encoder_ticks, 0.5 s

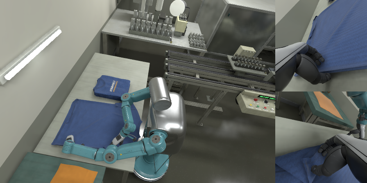R joints 76 -10 -93 101 31 -85 71, 357 184 21, 0 -1 -100, 78 62 0, 42, tips 15 18 124, 22 76 125, 4 76 125. L joints 78 20 -40 34 75 -69 -58, 694 240 16, 1 0 -100, -58 82 -1, 37, tips 15 -21 124, 21 -73 125, 4 -73 125. Torso joints 224. Base. Camera 267 682 1219, 1 -69 -73, -98 -15 13
2917,1936,995,3201,2399,1082,2860,42,15,18,124,22,76,125,4,76,125,2931,2279,1593,2434,2898,1264,1393,37,15,-21,124,21,-73,125,4,-73,125,224,0,0,2048

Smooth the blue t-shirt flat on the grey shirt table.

2917,1936,996,3202,2400,1081,2860,42,15,18,124,21,75,125,5,76,125,2932,2279,1594,2432,2897,1262,1394,38,15,-20,124,21,-74,125,5,-74,126,224,0,0,2048
